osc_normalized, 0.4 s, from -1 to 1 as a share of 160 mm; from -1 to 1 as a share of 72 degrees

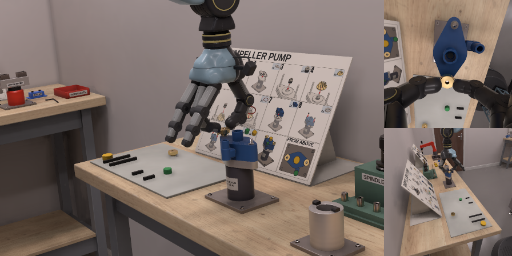R 670 -409 998, 0 0 -100, -94 -34 0, 17, tips 0 -23 158, 30 118 163, 0 18 159, -30 115 165. Base. Camera 226 -1652 1334, 28 93 -24, 95 -31 -8

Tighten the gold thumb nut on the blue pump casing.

[-0.003, 0.006, -0.001, 0.000, -0.002, -0.514, 0.96, 0.000, 0.000, 0.000, 0.000, -0.008, 0.000, 0.000, 0.000, 0.000, 0.000, -0.010, 0.004, 0.000, 0.000, 0.000]
